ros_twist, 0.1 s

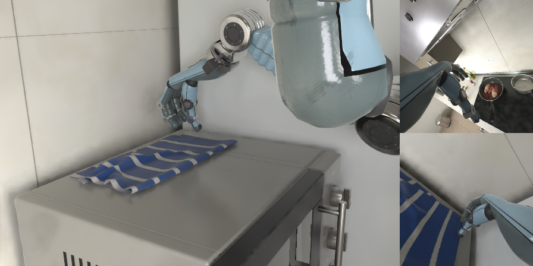R 332 -788 1312, -13 -4 -99, 61 -79 -5, 42, tips 17 60 127, 25 118 127, 6 119 127, -11 119 122, -27 121 106. L 514 -19 1519, 0 0 -100, -100 0 0, 108, tips 16 -23 126, 25 -155 127, 7 -155 127, -11 -156 122, -28 -156 103. Camera 485 45 1523, -21 -94 -27, -98 22 -2

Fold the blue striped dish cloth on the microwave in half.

right_twist: {linear: {x: 0.018, y: -0.013, z: -0.011}, angular: {x: -0.08, y: -0.02, z: 0.05}}
right_gripper: {position: 0.032}
right_thumb: {thumb_x: -0.004, thumb_y: 0.025, thumb_z: -0.002}
right_index: {index_x: 0.000, index_y: -0.016, index_z: 0.000}
right_middle: {middle_x: 0.000, middle_y: -0.016, middle_z: 0.000}
right_ring: {ring_x: 0.000, ring_y: -0.016, ring_z: 0.000}
right_little: {little_x: 0.000, little_y: -0.016, little_z: 0.000}
left_twist: {linear: {x: 0.000, y: 0.000, z: 0.000}, angular: {x: 0.00, y: 0.00, z: 0.00}}
left_gripper: {position: 0.108}
left_thumb: {thumb_x: 0.000, thumb_y: 0.000, thumb_z: 0.000}
left_index: {index_x: 0.000, index_y: 0.000, index_z: 0.000}
left_middle: {middle_x: 0.000, middle_y: 0.000, middle_z: 0.000}
left_ring: {ring_x: 0.000, ring_y: 0.000, ring_z: 0.000}
left_little: {little_x: 0.000, little_y: 0.000, little_z: 0.000}
